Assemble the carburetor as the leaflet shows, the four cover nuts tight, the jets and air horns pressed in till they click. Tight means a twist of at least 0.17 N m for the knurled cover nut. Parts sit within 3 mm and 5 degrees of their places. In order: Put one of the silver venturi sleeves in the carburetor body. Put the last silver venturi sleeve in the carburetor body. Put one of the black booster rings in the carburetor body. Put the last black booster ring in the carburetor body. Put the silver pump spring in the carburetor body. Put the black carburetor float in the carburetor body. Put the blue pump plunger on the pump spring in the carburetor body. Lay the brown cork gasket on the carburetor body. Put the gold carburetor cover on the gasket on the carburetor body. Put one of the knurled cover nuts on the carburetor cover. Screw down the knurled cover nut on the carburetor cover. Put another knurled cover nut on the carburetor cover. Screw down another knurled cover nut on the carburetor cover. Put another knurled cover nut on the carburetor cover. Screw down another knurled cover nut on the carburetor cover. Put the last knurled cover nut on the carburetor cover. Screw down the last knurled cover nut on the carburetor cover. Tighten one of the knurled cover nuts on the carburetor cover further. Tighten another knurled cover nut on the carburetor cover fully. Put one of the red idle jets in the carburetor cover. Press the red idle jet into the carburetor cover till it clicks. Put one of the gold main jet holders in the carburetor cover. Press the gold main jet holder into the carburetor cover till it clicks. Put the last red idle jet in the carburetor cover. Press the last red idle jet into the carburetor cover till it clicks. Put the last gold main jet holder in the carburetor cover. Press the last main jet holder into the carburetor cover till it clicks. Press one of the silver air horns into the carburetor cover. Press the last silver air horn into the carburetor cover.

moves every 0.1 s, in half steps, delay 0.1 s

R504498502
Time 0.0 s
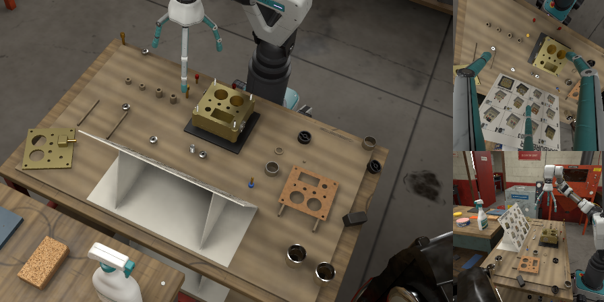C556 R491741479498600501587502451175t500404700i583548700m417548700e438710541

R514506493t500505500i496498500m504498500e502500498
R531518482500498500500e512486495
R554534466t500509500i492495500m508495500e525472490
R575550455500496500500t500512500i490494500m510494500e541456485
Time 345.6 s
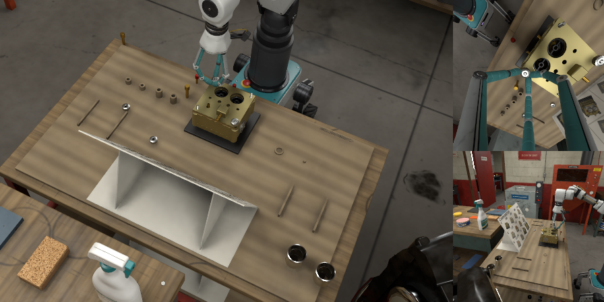C556 R509781496500600502468502405013t500474698i507504700m495503699e452716568

hold
hold
R502498500500500500500
hold
hold
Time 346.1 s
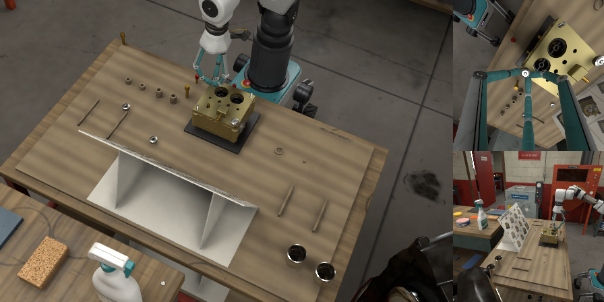C556 R509781496500600502469502405013t500474698i506504700m495502699e452716568

hold
Rm536480477
Rt500525492i472484484m526486485
Rt500509498i497498495m501500496
Rt500497501i517509500m482512500
Rt500495501i521511500m479513501
Ri521510502
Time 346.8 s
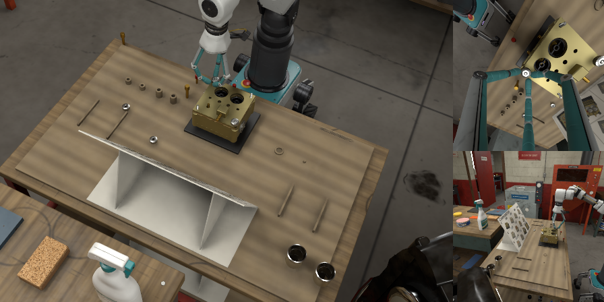C556 R509781496500600502468502405036t500472699i520512699m481511699e452716568

Ri508504501
Ri501500500
R504498502i498499500
R510494499500502500500
R516488499500504500500t500502500i498499500m502499500
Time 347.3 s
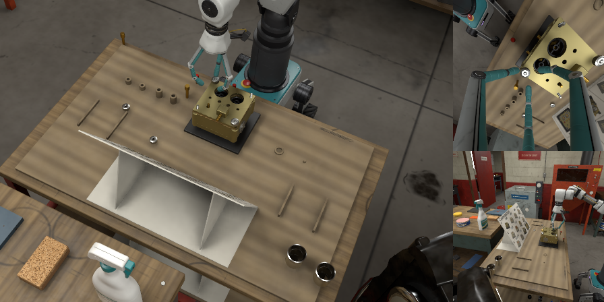C556 R510781496500600502468502405048t500470699i527515699m474515699e452716568

R516480499i496498499m504498499
R512474501t500507499i491495498m509495498
R506478502t500501500i499500500m501499500
Rt500498500m497502501
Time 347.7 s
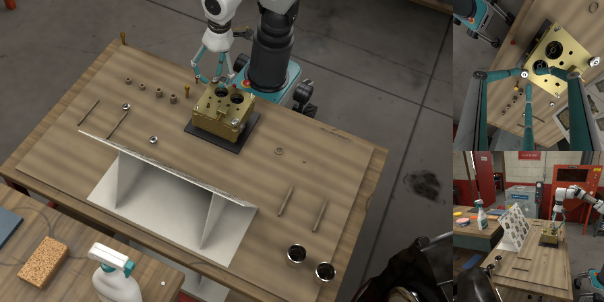C556 R511778496500600502467502406035t500475699i521512698m480512698e453715568

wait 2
Rm499500500
hold
R502496502498498500500
R494492506500482500500
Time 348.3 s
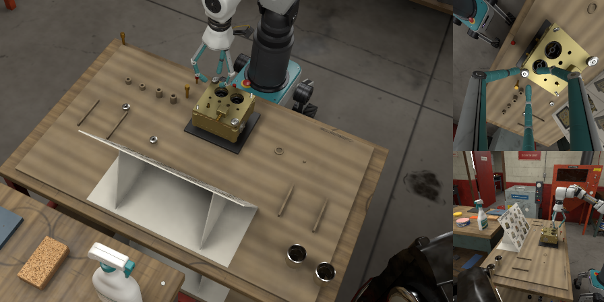C556 R511777496500600502467502406043t500471699i524514699m475514699e453715568

R485488513500458500500t500501500m501500500
R456492497500434500500t500502499i496498499m504498499
R428500473500414500500t500500501i500500501m501500500e474540504
R402512442500404500500t500502500i497498499m503498499e481550491
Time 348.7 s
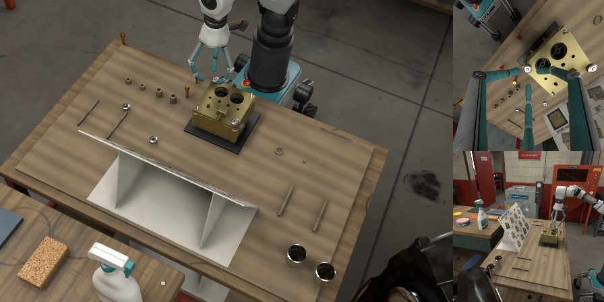C556 R506776496500600502496502400040t500473699i522513699m478513699e450718569

R391518423500400502500t500500501i502501501m498501501e491552483
R388528413500398502500e500558472
R388534409500396502500i502501501m498501501e512554463
R394546407500396502500e519554461
